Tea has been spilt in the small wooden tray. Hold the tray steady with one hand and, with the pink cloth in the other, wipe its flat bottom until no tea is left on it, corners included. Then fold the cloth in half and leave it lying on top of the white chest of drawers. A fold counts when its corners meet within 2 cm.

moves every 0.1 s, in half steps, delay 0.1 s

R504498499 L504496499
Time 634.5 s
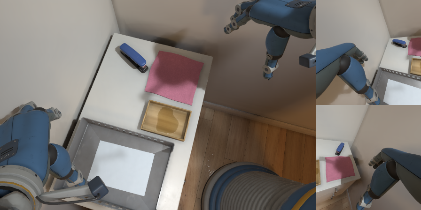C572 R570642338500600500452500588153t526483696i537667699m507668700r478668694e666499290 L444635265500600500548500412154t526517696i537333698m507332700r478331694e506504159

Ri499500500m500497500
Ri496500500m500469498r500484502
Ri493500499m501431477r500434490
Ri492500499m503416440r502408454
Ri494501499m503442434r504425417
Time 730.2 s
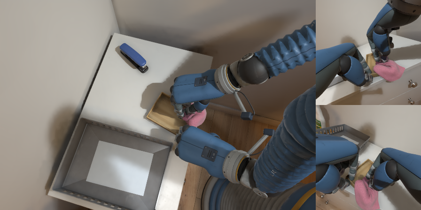C572 R525696303494598482402498520000t512565696i532580699m511572601r481569590e645562323 L529698283488595530593521469000t527438698i530413700m511428602r481431590e555540263

hold
hold
hold
hold
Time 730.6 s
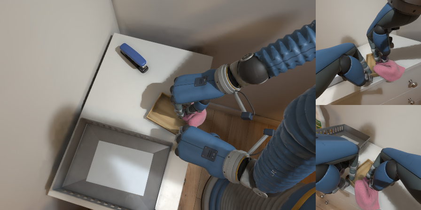C572 R525696303494598482402498520000t512565696i532580699m511572601r481569590e645562323 L529698283488595530593521469000t527438698i530413700m511428602r481431590e555540263

hold
hold
hold
hold
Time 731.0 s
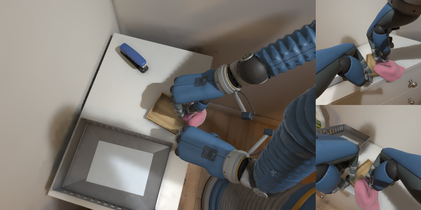C572 R525696303494598482402498520000t512565696i532580699m511572601r481569590e645562323 L529698283488595530593521469000t527438698i530413700m511428602r481431590e555540263

hold
hold
hold
hold
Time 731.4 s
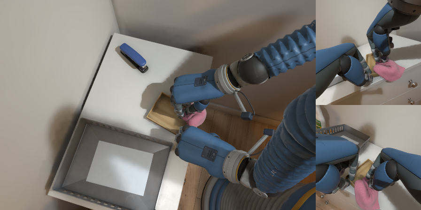C572 R525696303494598482402498520000t512565696i532580699m511572601r481569590e645562323 L529698283488595530593521469000t527438698i530413700m511428602r481431590e555540263

hold
hold
hold
hold
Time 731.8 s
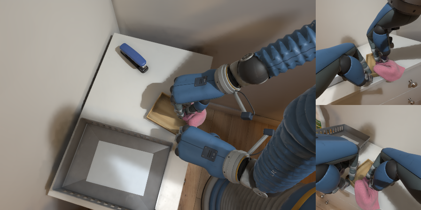C572 R525696303494598482402498520000t512565696i532579699m511572601r481569590e645562323 L529698283488595530593521469000t527438698i530413700m511428602r481431590e555540263

hold
hold
hold
hold
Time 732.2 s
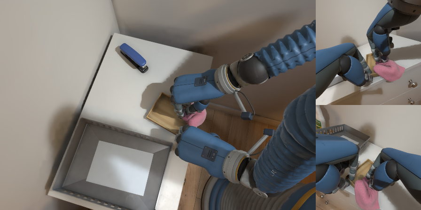C572 R525696303494598482402498520000t512565696i532579699m511572601r481569590e645562323 L529698283488595530593521469000t527438698i530413700m511428602r481431590e555540263

hold
hold
R492500497500498500500e475498480
R476500499e469514480
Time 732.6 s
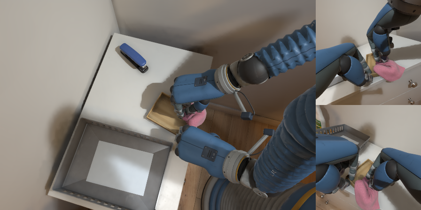C572 R525696303494598482402498520000t512565696i532579699m511572601r481569590e645562323 L529698283488595530593521469000t527438698i530413700m511428602r481431590e555540263

R461498500501496497500e473534487
R450498498503494497500t516511498i502488496e487570505
R442498501503494497500t516514497i502486495e493602516
R438498501501494497500t515512498i501488496
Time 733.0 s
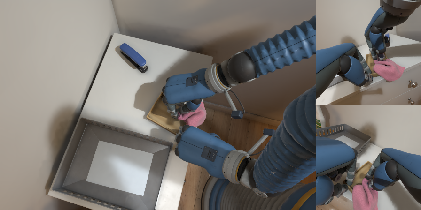C572 R517697303497598482401500516000t512565696i532579699m511572601r481569590e641569321 L529698283488595530593521469000t527438698i530413700m511428602r481431590e555540263

R438500494t515514497i501486495
R444500483501498502500t516516496i502484494
R452502471t516518495i503482493
R463500465t517520495i504480492
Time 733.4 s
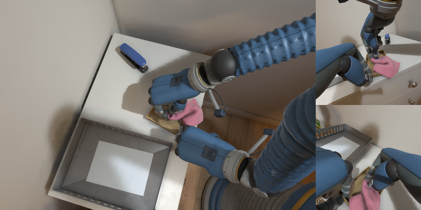C572 R508697303500598482401502514000t511565696i531579699m511572601r481569590e638579320 L529698283488595530593521469000t527438698i530413700m511428602r481431590e555540263

R475500464t517522494i504479491
R484500465
R489500466
R490498463
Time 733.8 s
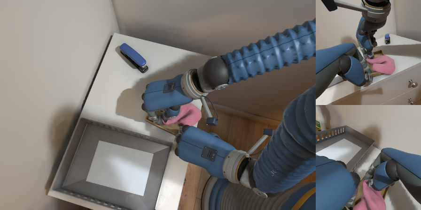C572 R503698298499598483401501515000t514566696i535578699m511572601r481569590e633579316 L528698283488595530593521469000t527438698i530412700m511428602r481431590e555540263

R491498465e483516485
R498494477
R505486492
R513466510
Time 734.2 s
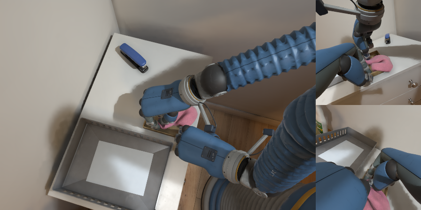C572 R501697293498599483401501515000t514566696i535578699m511572601r481569590e630578313 L528698283488595530593521469000t528438698i530412700m511428602r481431590e555540263

R513440523
R518414534
R523398538502500499500e540464532
R533388541506498498500e543446528
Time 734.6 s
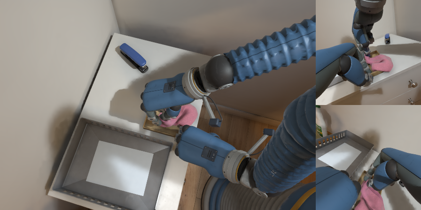C572 R503689297498599483401500515000t514566696i535578699m511572601r481569590e633573315 L529698283488595530593521469000t528438698i530412700m511428602r481431590e555540263

R542380542506498498500
R547378544507498497500
R549376548507500497500
R544374547507500497500
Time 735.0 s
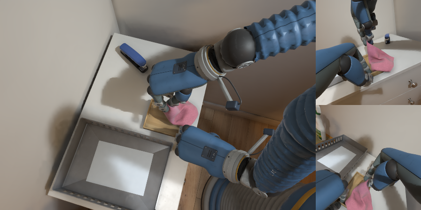C572 R510668306498599488401500515000t514566696i535578699m511572601r481569590e643555319 L529698283488595530593521469000t528439698i530412700m511428602r481431590e555540263

R540372549507500497500e553452520
R537372550507498497500e551464521
R536372553507498495500e548472520
R534378560507500495500e543478517 Lt501492498
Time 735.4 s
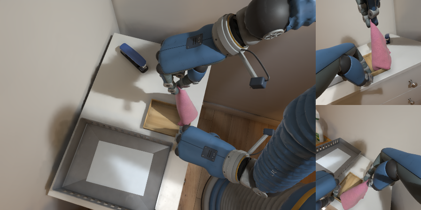C572 R516648314498600492401499514000t514566696i535578699m511572601r481569590e653544321 L529698283488595530593521469000t528439698i530412700m511428602r481431590e555540263

R537388574507500497500e542484520
R541412589509500496500e542498525
R545440605510500498500
R541466594509500496500
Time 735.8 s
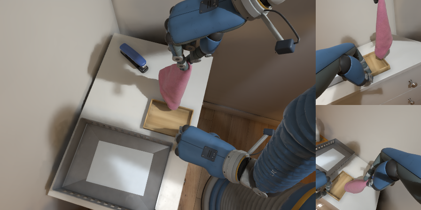C572 R521634325499600497401500515000t514566696i535578699m511572601r481569590e659540323 L529698283488595530593521469000t528438698i530412700m511428602r481431590e555540263

R526484561
hold
R504494505
Rt514518495i499483493
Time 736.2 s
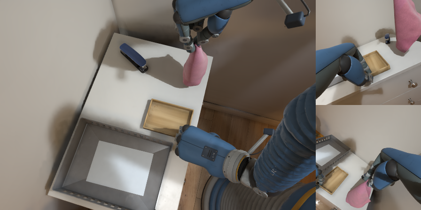C572 R525632335501600499401501514000t514566696i535578699m511572601r481569590e664540326 L529698283488595530593521469000t528438698i530412700m511428602r481431590e555540263

R504494499t513511498i498489496m500500499r500500499
Rt514508499i499492497
hold
hold
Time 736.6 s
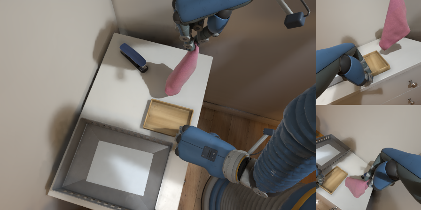C572 R525631335501600500401501515000t512565696i532579699m511572600r481569589e664540326 L529698283488595530593521469000t528438698i530412700m511428602r481431590e555540263

Rt515509499
hold
hold
Rm500500501r500500501 Lt500493498
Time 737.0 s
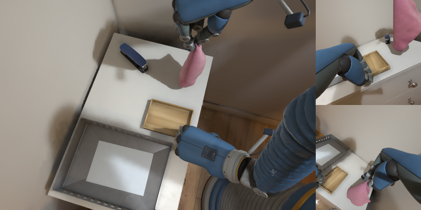C572 R525631335501600500401501515000t512565696i532579699m511572600r481569589e664540326 L529698283488595530593521469000t528438698i530412700m511428602r481431590e555540263

hold
hold
hold
hold
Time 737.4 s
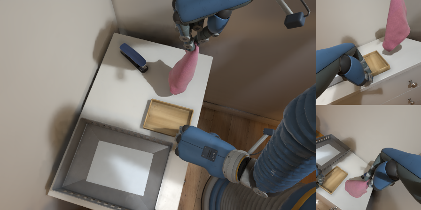C572 R525631335501600500401501515000t512565696i532579699m511572601r481569590e664540326 L529698283488595530593521469000t528438698i530412700m511428602r481431590e555540263

hold
hold
hold
hold
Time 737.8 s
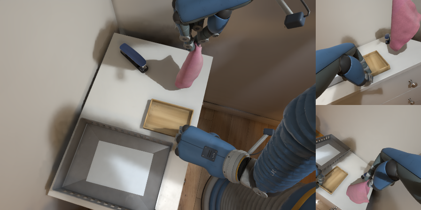C572 R525631335501600500401501515000t512565696i532579699m511572601r481569590e664540326 L529698283488595530593521469000t528438698i530412700m511428602r481431590e555540263

hold
hold
hold
hold
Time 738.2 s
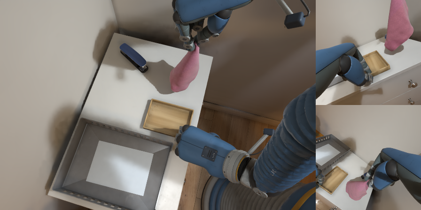C572 R525631335501600500401501515000t512565696i532579699m511572601r481569590e664540326 L529698283488595530593521469000t528438698i530412700m511428602r481431590e555540263

hold
hold
hold
hold
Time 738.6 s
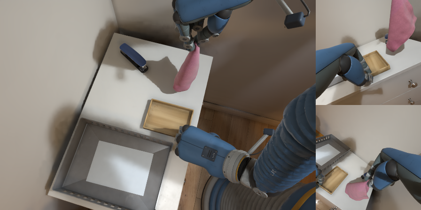C572 R525631335501600500401501515000t512565696i532579699m511572601r481569590e664540326 L529698283488595530593521469000t528438698i530412700m511428602r481431590e555540263

hold
hold
hold
hold
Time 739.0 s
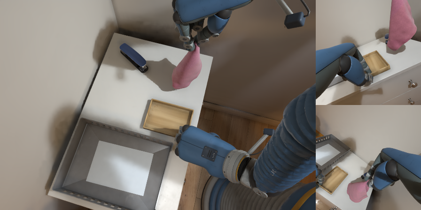C572 R525631335501600500401501515000t512565696i532579699m511572601r481569590e664540326 L529698283488595530593521469000t528438698i530412700m511428602r481431590e555540263

hold
hold
hold
Lt499493498
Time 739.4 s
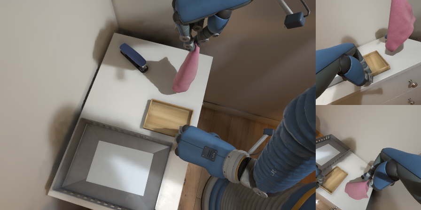C572 R525631335501600500401501515000t512565696i532579699m511572601r481569590e664540326 L529698283488595530593521469000t528438698i530412700m511428602r481431590e555540263

hold
hold
hold
hold
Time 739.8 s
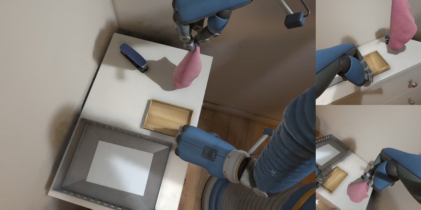C572 R525631335501600500401501515000t512565696i532579699m511572601r481569590e664540326 L529698283488595530593521469000t527438698i530412700m511428602r481431590e555540263

hold
hold
hold
hold
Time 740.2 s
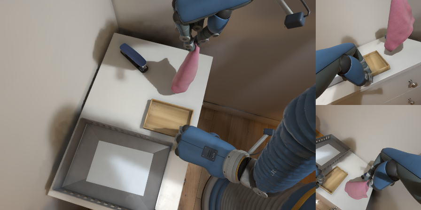C572 R525631335501600500401501515000t512565696i532579699m511572601r481569590e664540326 L529698283488595530593521469000t527438698i530412700m511428602r481431590e555540263

hold
hold
hold
hold
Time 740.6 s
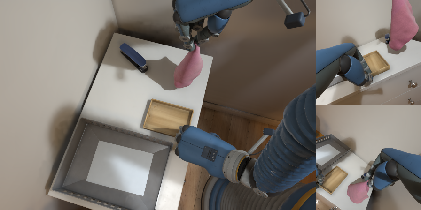C572 R525631335501600500401501515000t512565696i532579699m511572601r481569590e664540326 L529698283488595530593521469000t527438698i530412700m511428602r481431590e555540263

hold
hold
hold
hold
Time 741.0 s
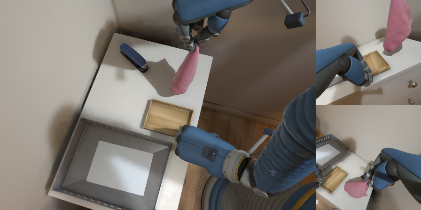C572 R525631335501600500401501515000t512565696i532579699m511572601r481569590e664540326 L529698283488595530593521469000t527438698i530412700m511428602r481431590e555540263

hold
hold
hold
hold
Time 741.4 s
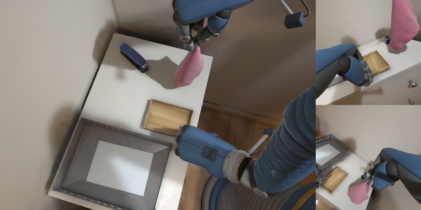C572 R525631335501600500401501515000t512565696i532579699m511572601r481569590e664540326 L529698283488595530593521469000t527438698i530412700m511428602r481431590e555540263

hold
hold
hold
hold
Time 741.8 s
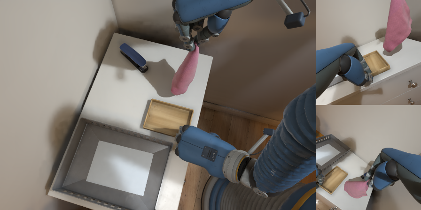C572 R525631335501600500401501515000t512565696i532579699m511572601r481569590e664540326 L529698283488595530593521469000t527438698i530412700m511428602r481431590e555540263

hold
hold
hold
hold
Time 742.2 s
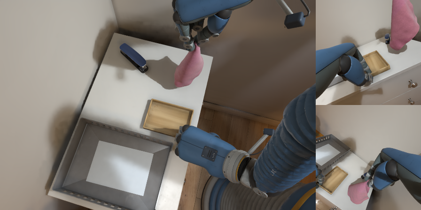C572 R525631335501600500401501515000t512565696i532579699m511572601r481569590e664540326 L529698283488595530593521469000t527438698i530412700m511428602r481431590e555540263

hold
hold
hold
hold
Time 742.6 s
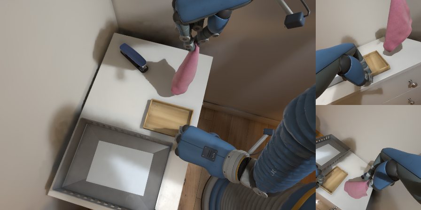C572 R525631335501600500401501515000t512565696i532579699m511572601r481569590e664540326 L529698283488595530593521469000t527438698i530412700m511428602r481431590e555540263

hold
Lt498493498
hold
hold
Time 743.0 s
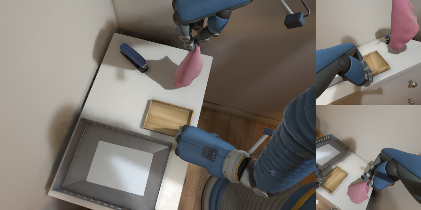C572 R525631335501600500401501515000t512565696i532579699m511572601r481569590e664540326 L529698283488595530593521469000t527438698i530412700m511428602r481431590e555540263

hold
R487496473498504501500
R469496448498508501500
R455496423498510501500t515510498i501490496e442490460
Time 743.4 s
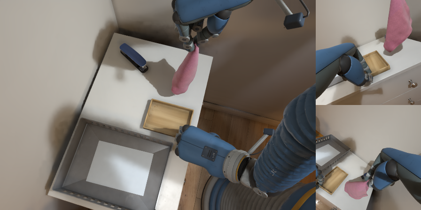C572 R524631333500600499401501516000t512565696i532579699m511572601r481569590e662539324 L529698283488595530593521469000t527438698i530412700m511428602r481431590e555540263

R450496414500512500500t515512497i501487495e437488454
R450498414500512500500t516515497i502485495e435488450
R451498418499512503500t516517496i502483493e435488448
R451496418499512503500t516519495i503481492e437490447
